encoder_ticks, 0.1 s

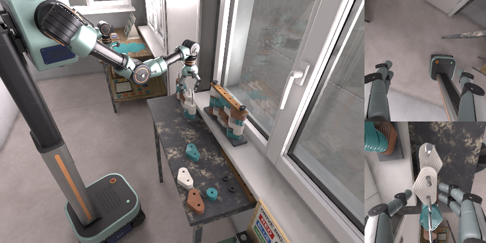R joints 40 1 61 1 -101 -158, 617 -242 163, 0 0 -100, -92 39 0, 53, tips 0 -36 145, 12 35 147, -12 35 146. L joints 5 23 112 25 -115 99, 424 327 176, 0 0 -100, 0 -100 0, 126, tips 0 75 145, 12 -74 147, -12 -74 147. Torso joints 945. Base. Camera -112 -1030 782, 51 59 -62, 76 -65 0
2501,2056,2746,2057,898,256,53,0,-36,145,12,35,147,-12,35,146,2105,2307,3322,2335,740,3177,126,0,75,145,12,-74,147,-12,-74,147,945,0,0,2048

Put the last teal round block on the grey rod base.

2506,2056,2812,2055,829,288,42,0,-30,144,12,30,146,-12,31,146,2104,2307,3322,2335,740,3177,126,0,75,145,12,-74,147,-12,-74,147,945,0,0,2048
